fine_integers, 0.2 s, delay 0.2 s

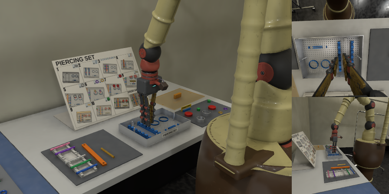R 490 82 57, 0 0 -100, -15 99 0, 16. Base. Camera -428 726 605, 77 -52 -37, -56 -83 2
49024,8247,5704,-2295,31285,-60,1643,0,0,0

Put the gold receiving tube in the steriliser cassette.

47527,14276,7814,-2334,31633,-2,1944,-4,0,0
